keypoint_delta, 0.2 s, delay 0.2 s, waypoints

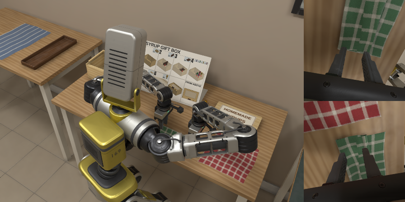R 215 1089 918, -1 100 0, -54 -1 -84, 32. L 57 1091 1023, -1 100 0, -54 0 -84, 32. Base. Camera 1150, 0 67 74, 100 0 0

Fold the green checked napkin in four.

R505499508501501501502501500 L504499508503501501504501501 B500500500
